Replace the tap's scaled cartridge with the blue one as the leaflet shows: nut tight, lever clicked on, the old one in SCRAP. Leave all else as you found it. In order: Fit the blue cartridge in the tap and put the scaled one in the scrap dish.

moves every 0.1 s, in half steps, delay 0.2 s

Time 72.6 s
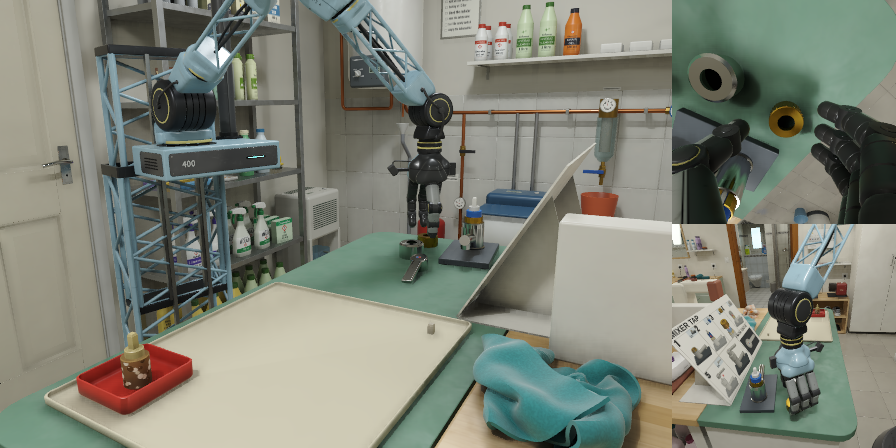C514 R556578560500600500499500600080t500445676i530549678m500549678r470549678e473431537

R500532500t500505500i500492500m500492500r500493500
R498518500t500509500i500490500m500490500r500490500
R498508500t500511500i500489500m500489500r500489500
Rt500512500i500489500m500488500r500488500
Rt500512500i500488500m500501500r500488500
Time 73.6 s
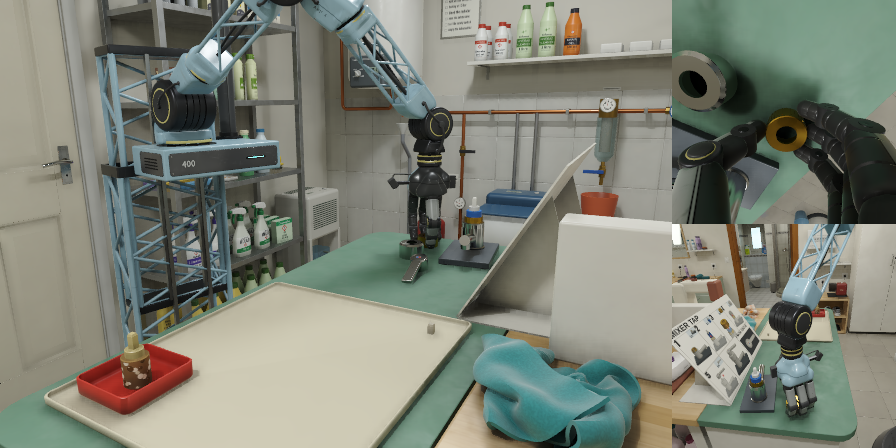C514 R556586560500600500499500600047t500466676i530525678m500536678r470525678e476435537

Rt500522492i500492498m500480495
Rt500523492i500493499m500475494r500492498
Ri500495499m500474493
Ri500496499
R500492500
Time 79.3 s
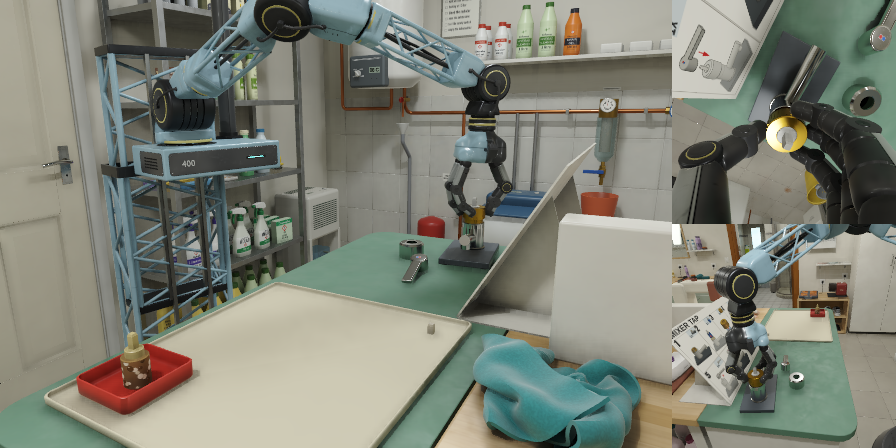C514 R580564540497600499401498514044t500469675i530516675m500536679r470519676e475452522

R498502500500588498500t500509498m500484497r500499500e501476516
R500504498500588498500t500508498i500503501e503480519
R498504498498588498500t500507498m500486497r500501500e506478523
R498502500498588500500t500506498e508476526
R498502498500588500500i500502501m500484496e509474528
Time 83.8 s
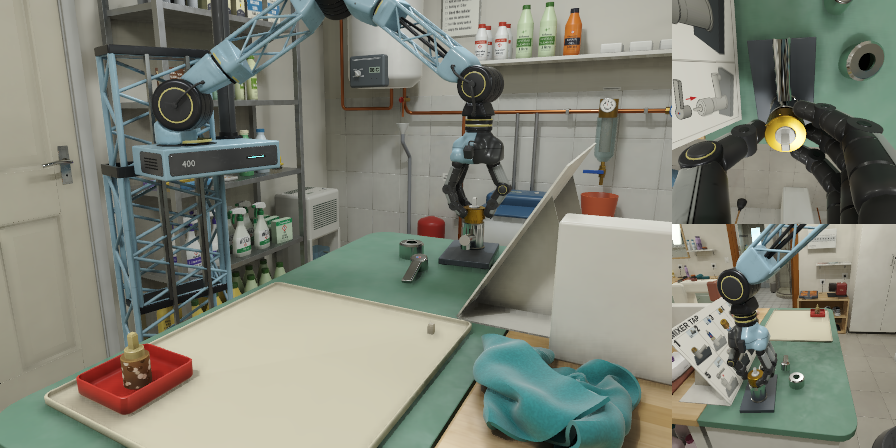C514 R579564540500600499414500552044t500467676i530519676m500535679r470520677e500433597

R500502498500490500500m500501500e506508511
R500502500500490500500t500499500i500501500e506508511
R500500500500492500500t500499500r500502500
R500500500500490500500t500498500i500502500m500501500r500503500
R502500500500464500500t500494500i500507501m500505500r500507501
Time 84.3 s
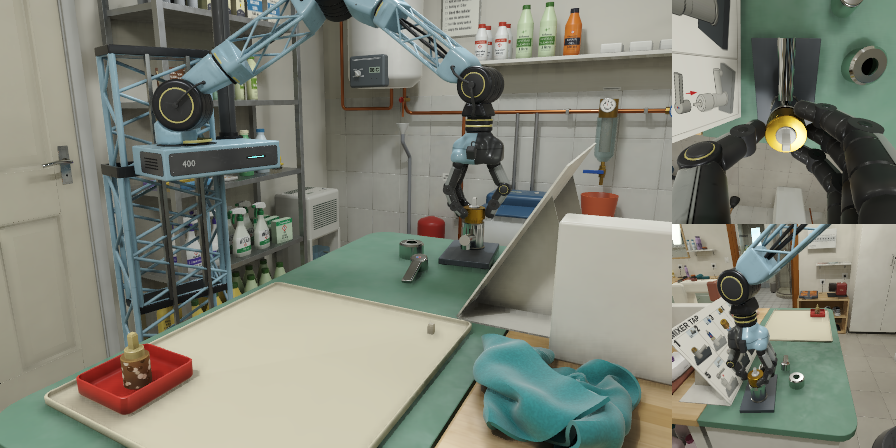C514 R579565540500600500411500545048t500465676i530520676m500537679r470521677e501434599

R500500500500430500500t500491500i500515501m500509499r500515501
R500500500500410500500t500490500i500518501m500510499r500517501
R500498502500406500500t500494500i500514501m500505500r500514501
R499500504500406500500t500498500m500500499
R498500502500404500500m500497500r500503500
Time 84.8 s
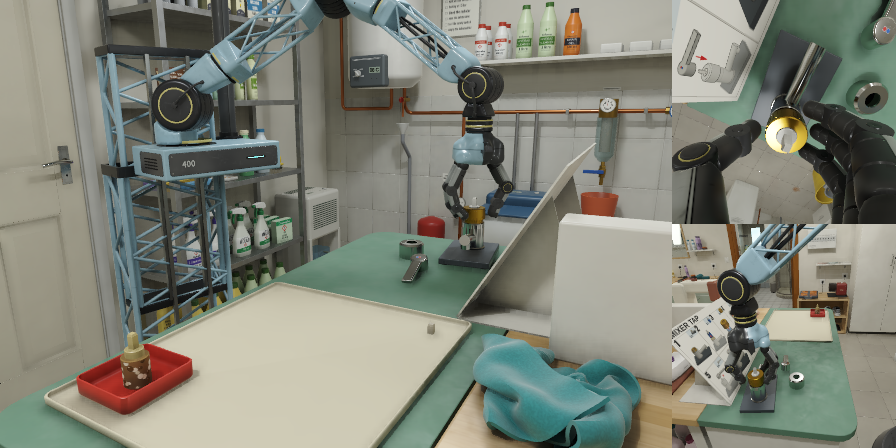C514 R580565540500600499400500493066t500457676i530536677m500546678r470537678e498431592

R498498502500404500500i500502500m500497500
R498498502502406500500m500497500
R498500502502406500500
R498500500500406500500
R498500500500406500500
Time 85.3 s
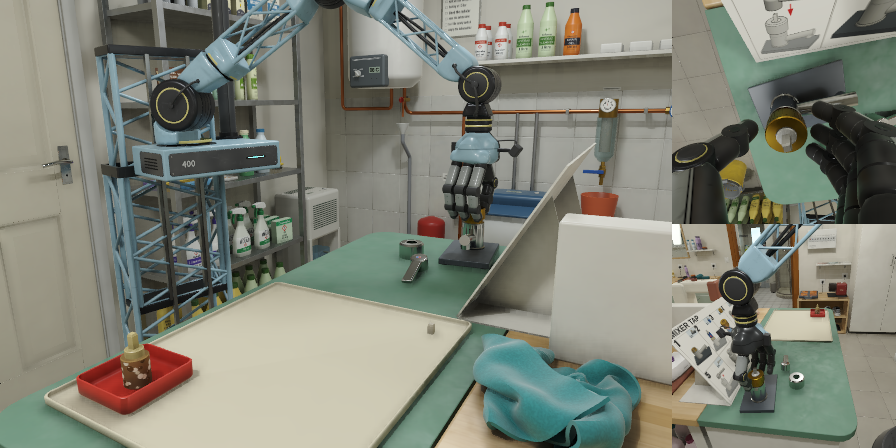C514 R579565541500600500443500418064t500456676i530542678m500543678r470541678e494428582

R496498501500404500500
R496500499502402500500
R496500499502400500500
R496500497500400500500
R498500498500402500500
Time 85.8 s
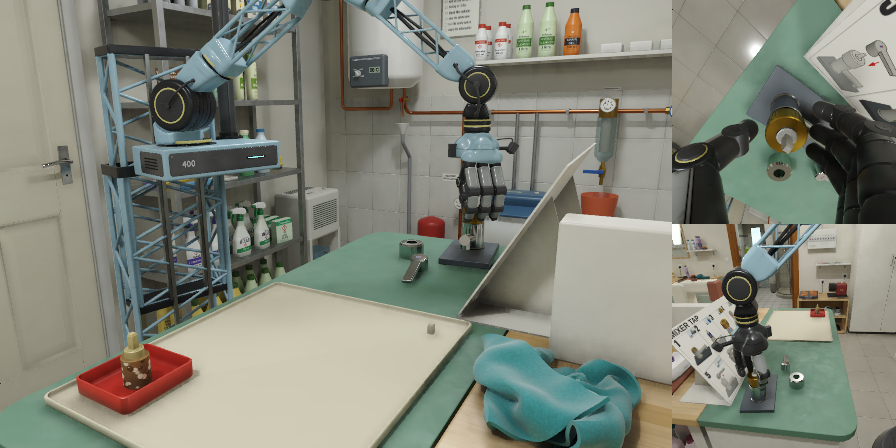C514 R579565541500600500530500405064t500456676i530542678m500543678r470541678e490427571

R498500498500404500500
R499500496500406500500
R498500498500406502500
R498498498502406502500
R500500498502406500500
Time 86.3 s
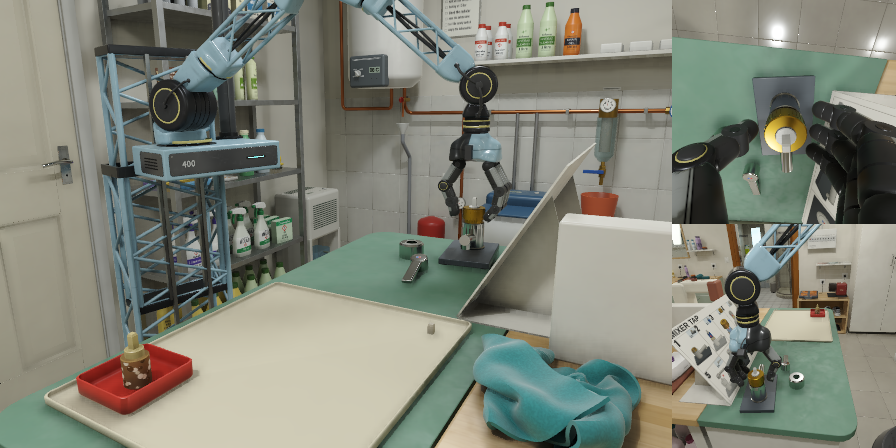C514 R578565540500600499594499465064t500456676i530542678m500543678r470541678e486428561

R501500496500406500500
R500500498500404500500
R502500500500404500500
R500500498500406500500
R500500498500406500500e487520455
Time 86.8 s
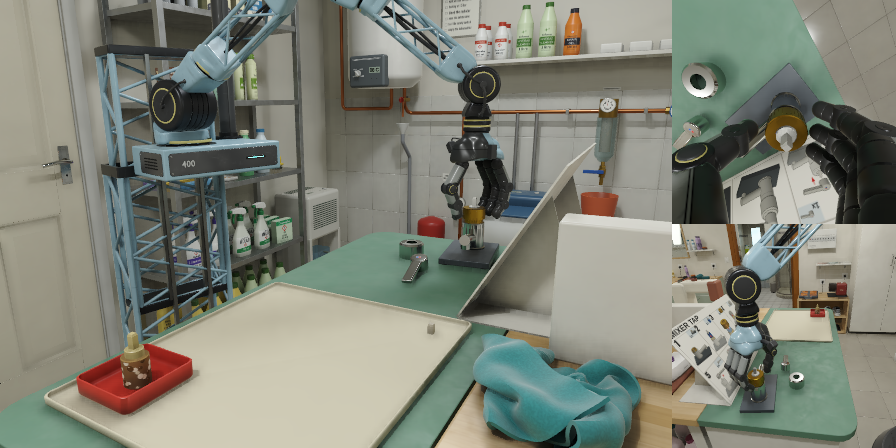C514 R579565540500600499585500552064t500456676i530542678m500543678r470541678e483431550

R502500498500406500500
R502500498500406500500
R502500500500406500500
R500500500500408502500
R500500500500410502500
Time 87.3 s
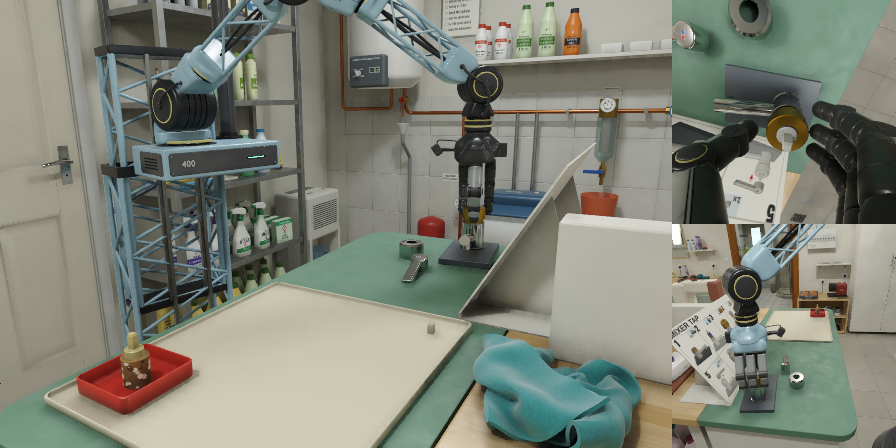C514 R579565540500600499514501599064t500456676i530542678m500543678r470541678e479436539

R500500502502410500500
R502500502502408500500
R502498500500408500500
R502500500500410500500e491528468
R502500502500412500500e490532464
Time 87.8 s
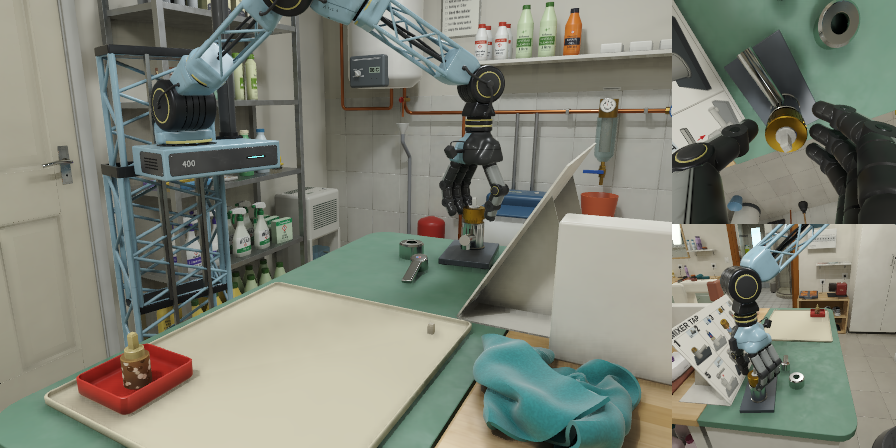C514 R579565540500600500433500575064t500456676i530542678m500543678r470541678e477442531

R500502502500412500500e485556445
R502500502500418500500e482568440
R500502498500450500500e488546462
R500500500
R499498504500498500500
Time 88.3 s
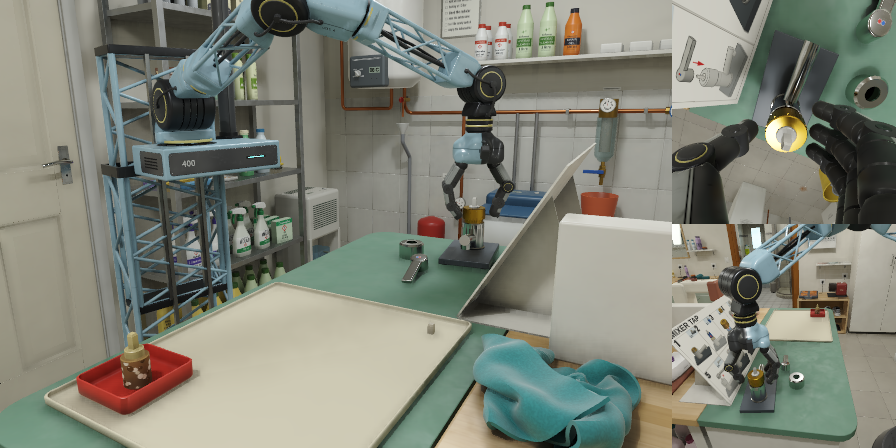C514 R580565540500600500400500506064t500456676i530542678m500543678r470541678e473455519

R500500502
hold
Rt500502500i500498500m500498500r500498500
R500500500500504500500t500506500i500495500m500495500r500495500
R500500500500506500500t500509500i500492500m500492500r500491500
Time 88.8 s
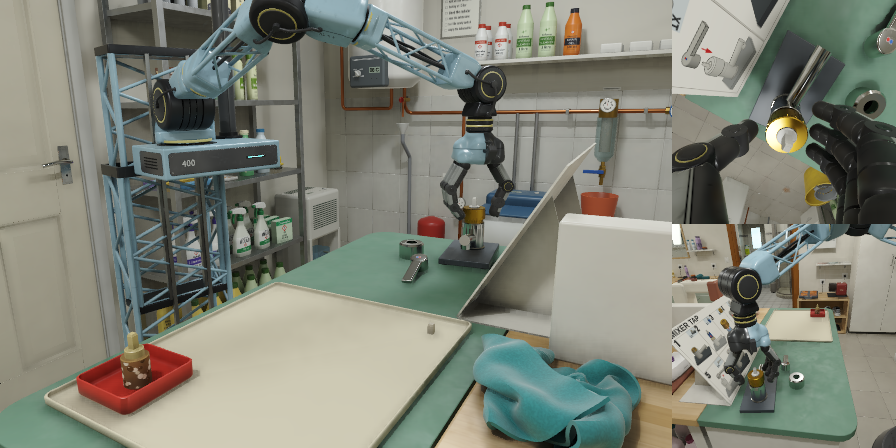C514 R580565540500600499400500503064t500456676i530542678m500543678r470541678e474455519

R500500500500508500500t500511500i500490500m500490500r500489500
R498500500500508500500t500506500i500495500m500495500r500495500
R500500500500506498500t500506500i500495500m500501500r500495500
R500500500500506498500t500505499i500498500m500497500
R500500500500508500500t500514495i500494498m500491498r500493498
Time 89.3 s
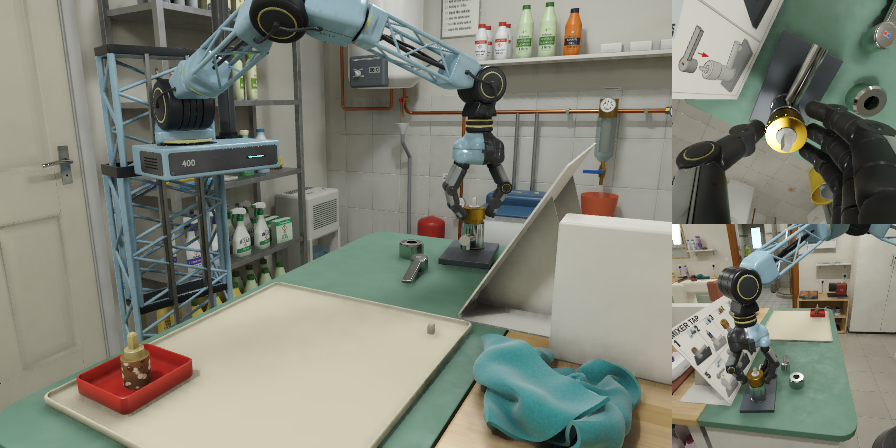C514 R579565540500600500400500508048t500466676i530532678m500537678r470531678e473454519

R500500500500512500500t500523492i500489497m500484497r500489497
R500500500500540500500t500524491m500484496r500490496
R496498499500570500500t500522492i500492498m500482496r500492498e508466528
R496498499500586500500t500520493m500481496r500496499e509452540
R496498499500590500500t500517495i500499501m500483497r500498501
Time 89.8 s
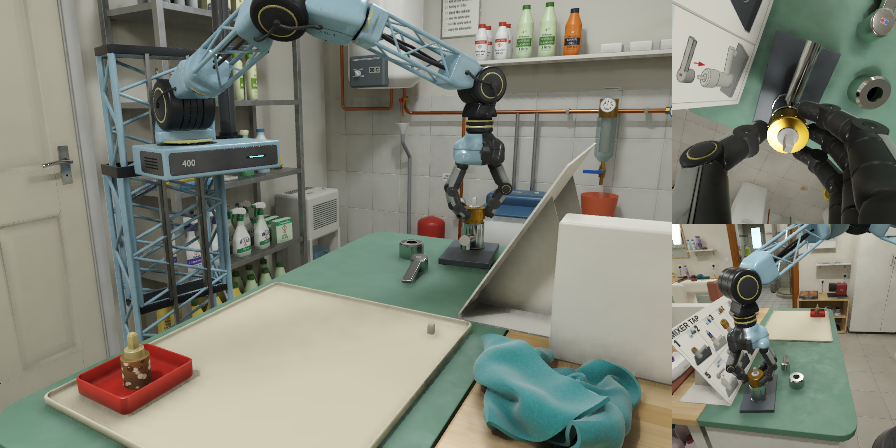C514 R580565540500600500405500531044t500470675i530521675m500537678r470521675e475451522

R496498499500590500500t500515496i500502501m500487498r500500501
R496498501500590500500t500513497i500503501m500488498r500501501
R496498501500592500500t500510497m500489498r500502500
R496498501498592500500t500508498i500503501m500490498r500503501
R497498504498592500500t500506499i500503501m500491499r500503501
